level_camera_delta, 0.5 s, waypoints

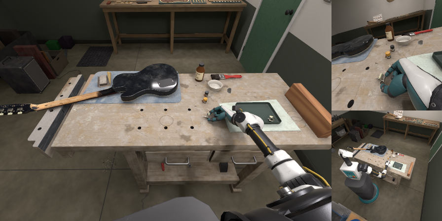R 240 646 535, -75 64 15, 19 0 98, 13, tips 15 27 124, 15 67 125, 7 43 74, -10 40 66, -22 39 59. Base. Head -18 48. Camera 662, 0 74 67, 100 0 0

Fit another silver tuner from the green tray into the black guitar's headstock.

R500500500500500500492t500505500i500496500m500501499l500500500 B500500500
